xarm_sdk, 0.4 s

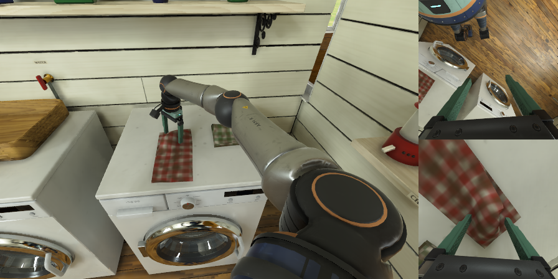R 596 -446 885, 10 1 -99, 99 -1 10, 78. L 368 162 1182, 0 0 -100, 0 100 0, 80. Camera 94 -67 1362, 49 -60 -63, -78 -63 0
right.set_servo_cartesian([595.6, -446.1, 885.1, 174.0, -0.4, 89.4])
right.set_gripper_position(824)
left.set_servo_cartesian([368.1, 162.1, 1182.0, -180.0, 0.0, -179.9])
left.set_gripper_position(850)

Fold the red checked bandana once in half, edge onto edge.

right.set_servo_cartesian([595.3, -445.1, 875.1, 174.6, -0.2, 90.0])
left.set_servo_cartesian([368.1, 162.3, 1182.0, -180.0, 0.0, -179.9])
